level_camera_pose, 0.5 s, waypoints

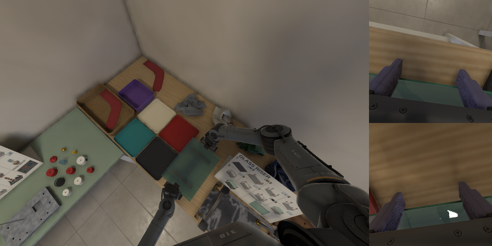R 166 993 229, 2 100 2, 77 0 -64, 94. L -71 995 -59, -2 100 -2, -77 0 64, 94. Base. Head -17 68. Camera 1026, 0 92 38, 100 0 0
R542748307502600502577500436094 L482749235498600498423500564094 B500500500 E500500

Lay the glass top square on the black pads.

R539738304500600500577500437094 L485737238500600500423500564094
